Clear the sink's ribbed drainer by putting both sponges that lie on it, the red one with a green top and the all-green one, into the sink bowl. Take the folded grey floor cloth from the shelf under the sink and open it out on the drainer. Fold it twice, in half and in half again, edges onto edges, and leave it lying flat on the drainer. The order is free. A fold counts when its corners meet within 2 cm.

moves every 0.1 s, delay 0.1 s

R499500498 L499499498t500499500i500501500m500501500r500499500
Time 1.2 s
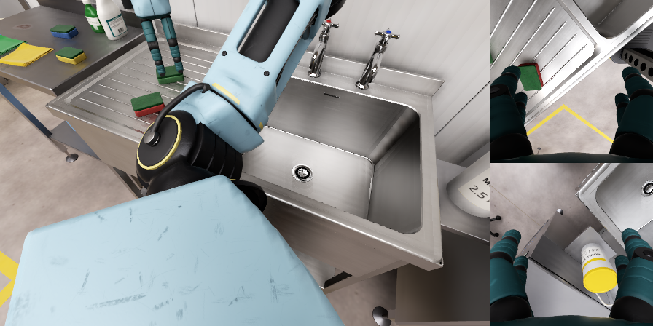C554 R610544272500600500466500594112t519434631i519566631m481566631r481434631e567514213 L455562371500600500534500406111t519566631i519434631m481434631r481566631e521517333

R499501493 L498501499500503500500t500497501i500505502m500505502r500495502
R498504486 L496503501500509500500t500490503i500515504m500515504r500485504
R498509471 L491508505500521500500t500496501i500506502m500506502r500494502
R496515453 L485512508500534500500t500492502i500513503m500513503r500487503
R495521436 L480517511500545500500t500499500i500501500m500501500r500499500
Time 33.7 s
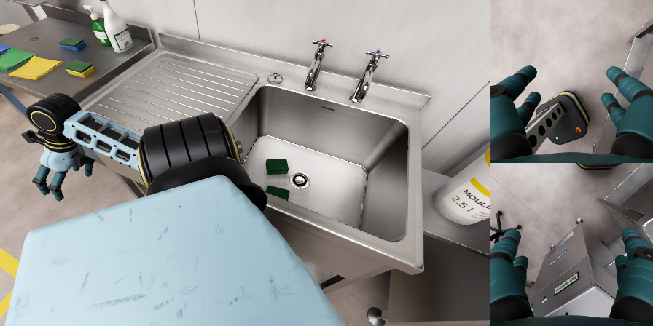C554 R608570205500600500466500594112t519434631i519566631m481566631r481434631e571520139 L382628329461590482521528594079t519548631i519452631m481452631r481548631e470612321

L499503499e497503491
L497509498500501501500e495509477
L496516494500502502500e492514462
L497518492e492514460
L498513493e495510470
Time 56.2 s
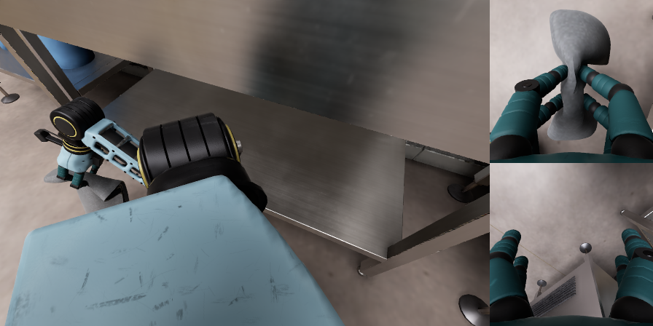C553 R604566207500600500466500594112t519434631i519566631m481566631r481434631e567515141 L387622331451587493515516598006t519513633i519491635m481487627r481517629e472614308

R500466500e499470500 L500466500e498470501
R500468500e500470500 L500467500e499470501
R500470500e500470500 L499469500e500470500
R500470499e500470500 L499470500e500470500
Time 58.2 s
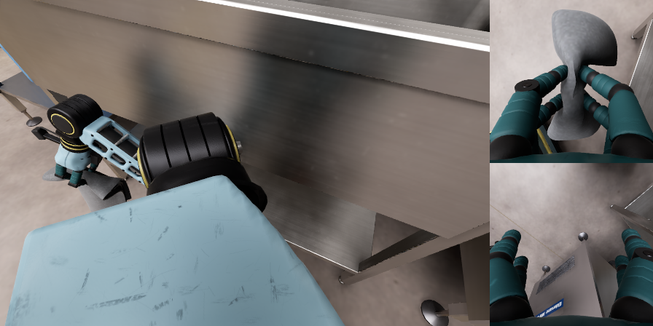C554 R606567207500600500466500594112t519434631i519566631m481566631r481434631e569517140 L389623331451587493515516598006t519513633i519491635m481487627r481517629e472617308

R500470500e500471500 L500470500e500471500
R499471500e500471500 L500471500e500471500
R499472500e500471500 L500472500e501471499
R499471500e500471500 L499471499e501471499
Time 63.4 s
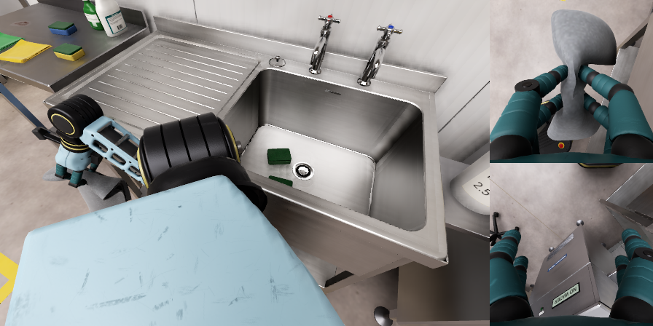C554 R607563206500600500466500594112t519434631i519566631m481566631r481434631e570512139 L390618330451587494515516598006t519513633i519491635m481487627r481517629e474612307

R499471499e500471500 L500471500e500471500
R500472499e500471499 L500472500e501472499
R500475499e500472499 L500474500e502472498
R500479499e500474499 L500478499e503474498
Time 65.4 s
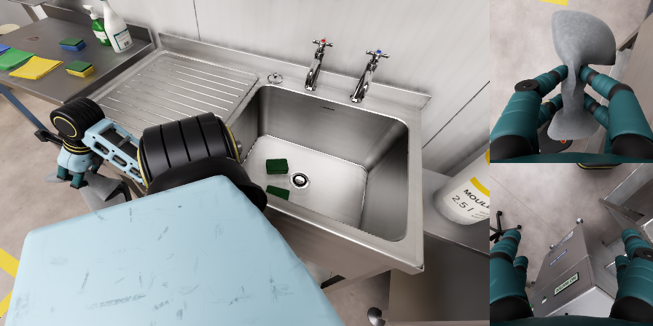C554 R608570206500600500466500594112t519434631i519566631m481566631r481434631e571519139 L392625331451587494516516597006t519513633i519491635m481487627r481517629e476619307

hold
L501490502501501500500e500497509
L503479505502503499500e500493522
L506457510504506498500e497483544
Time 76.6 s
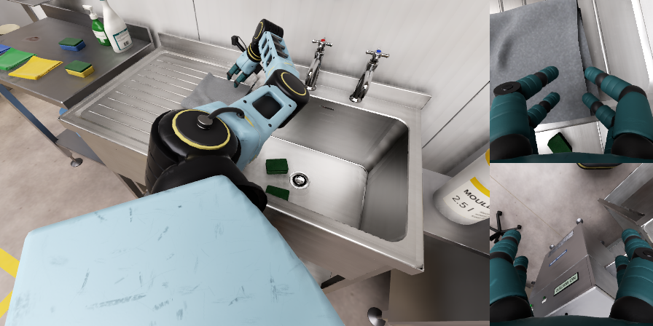C554 R607567205500600500465500594112t519434631i519566631m481566631r481434631e570516138 L492619438454583532558500582029t518523631i519478631m481477631r481522631e517572343

L502506500500498499500
L502506500500497499500
L502507500
L502507500500498500500
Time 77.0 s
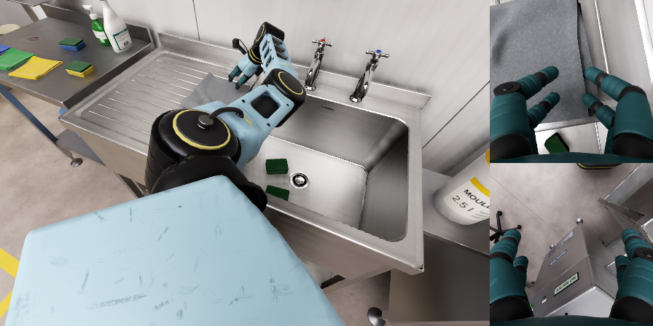C554 R607567205500600500465500594112t519434631i519566631m481566631r481434631e570516138 L493621438454583531555499583029t518523631i519478631m481477631r481522631e515571345

L501506500
L500506500
L500506499
L500506499
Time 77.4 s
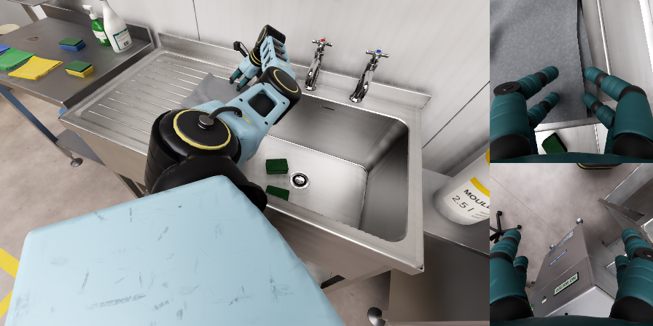C554 R607567205500600500465500594112t519434631i519566631m481566631r481434631e570516138 L493624439453583530554500584029t518523631i519478631m481477631r481522631e513571346

L500506498
L500506499
L500506499
L499506499
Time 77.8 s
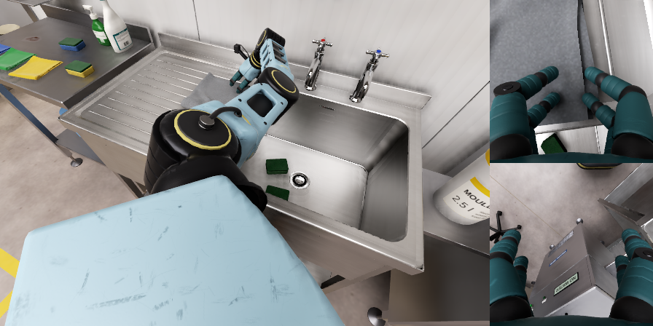C554 R607567205500600500465500594112t519434631i519566631m481566631r481434631e570516138 L494626439453583531554500584029t518523631i519478631m481477631r481522631e512572346

L499506498
L499498499
L500497499r500501501
Lm500499500
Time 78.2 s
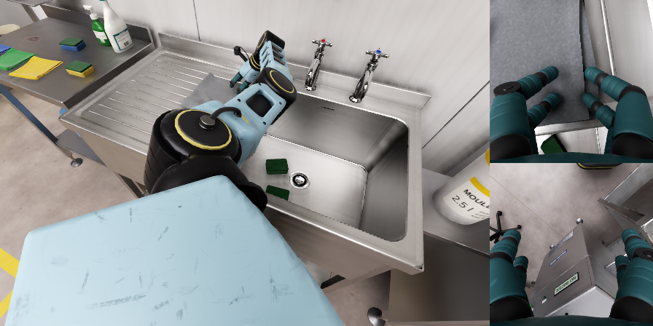C553 R606566206500600500466500594112t519434631i519566631m481566631r481434631e570516139 L494626440453583531555500584029t518523631i519478631m481478631r481522631e512571347

hold
hold
Lr500502500
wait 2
Lt500495500i500504500m500504500r500495500
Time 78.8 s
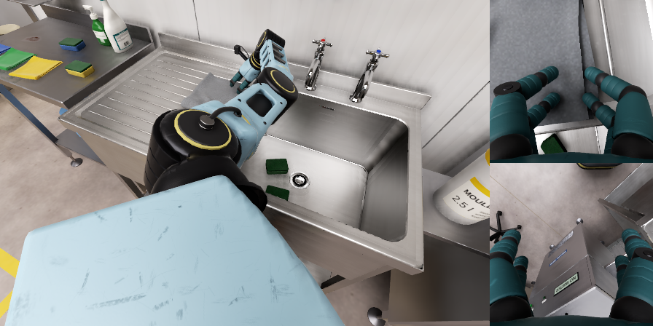C553 R606566206500600500466500594112t519434631i519566631m481566631r481434631e570516139 L494625440453583531555500584029t518523631i519478631m481477631r481523631e513571347

Lr500495500
Lt500495500i500504500m500505500r500495500
L499499499t500495500i500504500m500505500r500495500
Lt500495500i500504500m500505500r500495500
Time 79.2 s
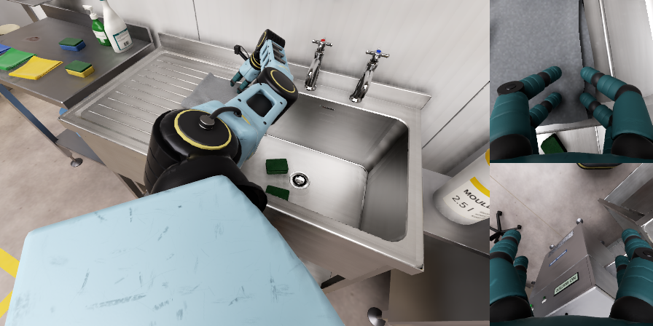C553 R606566206500600500466500594112t519434631i519566631m481566631r481434631e570516139 L494625440453583531555500584018t518517631i519482631m481481631r481518631e513571347

Lt500495500i500504500m500505500r500495500
Lt500495500i500504500m500506500r500494500
Lt500495500i500504501m500506500r500494500
Lt500495500i500504500m500507499r500494499
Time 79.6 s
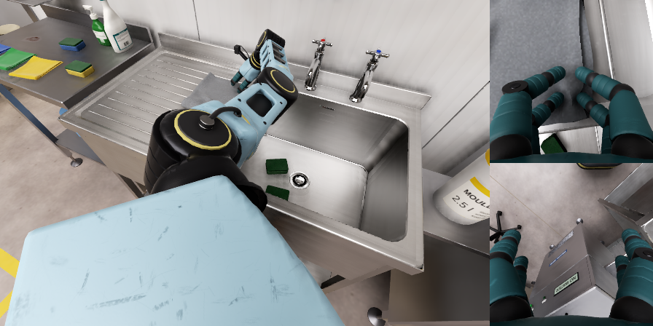C553 R606566206500600500466500594112t519434631i519566631m481566631r481434631e570516139 L494625440453583531555500584007t518510631i519487631m481484632r481514632e513571347

Lt500495500i500505500m500508499r500493499
Lt500495500i500506500m500508499r500493499
Lt500495500i500505500m500503499r500493499
L499497499t500494500i500505500r500497499
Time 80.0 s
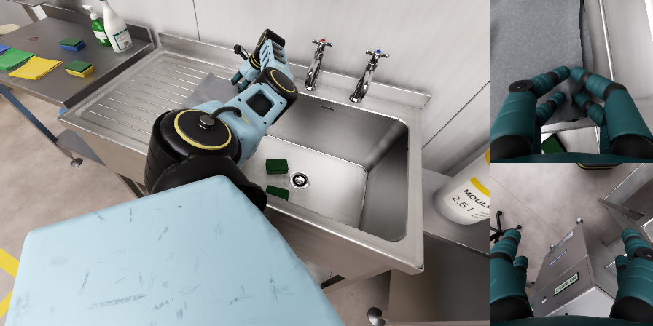C553 R606566206500600500466500594112t519434631i519566631m481566631r481434631e570516139 L494625440453583531555500584000t518505632i519491632m481485633r481512633e513571347

L499490499i500506499
L499482499i500507499
L499475498i500509499
L499474498t500494497i500507496m500507497r500493497
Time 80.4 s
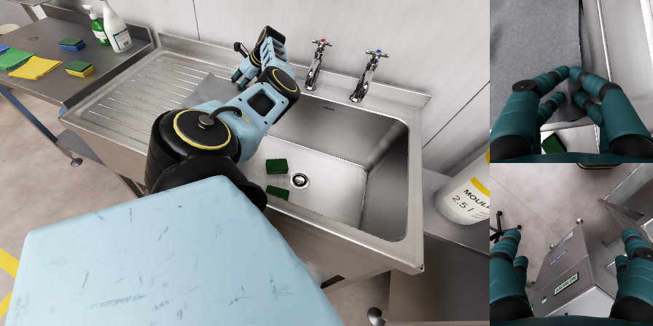C554 R607567205500600500465500594112t519434631i519566631m481566631r481434631e570516138 L494622439454583531554500584000t518504633i519492633m481485632r481511632e514570346

L500481498t500490495i500514493m500514495r500487495
Lt500485492i500520488m500520491r500480491
Lt500484491i500523487m500522490r500478489
L499498499500499500500i500523487r500479489
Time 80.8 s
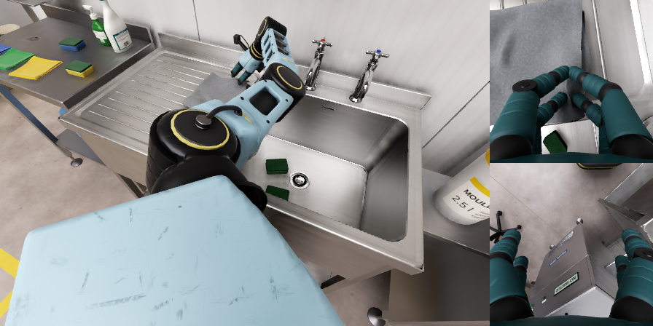C554 R607567205500600500465500594112t519434631i519566631m481566631r481434631e570516138 L494617439453583531554500584000t518502632i519492632m481488631r481508631e516569345

hold
hold
hold
hold
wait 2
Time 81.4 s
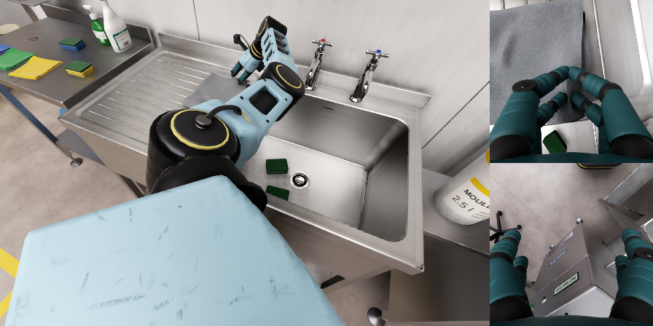C554 R607567205500600500465500594112t519434631i519566631m481566631r481434631e570516138 L494617439453583530554500584000t518502632i519492632m481488631r481508631e515569346

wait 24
L497495495
L495490489500500498500
L490482479501500496500
L486474470501500494500
L481468462501500493500
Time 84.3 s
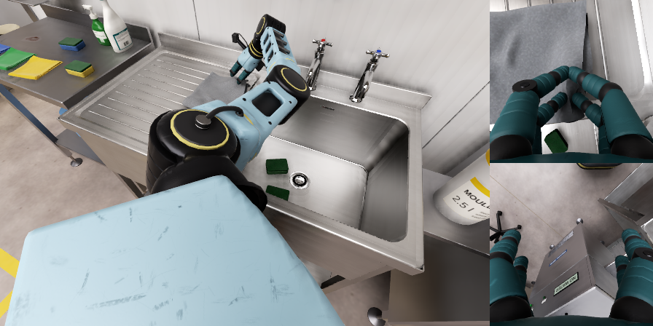C554 R607567205500600500465500594112t519434631i519566631m481566631r481434631e570516138 L492614436456584531554498584000t518502632i519492632m481488631r481508631e522570341

L479465457501499492500
L478466456500499492500
L479468458500499492500
L483474466500499493500
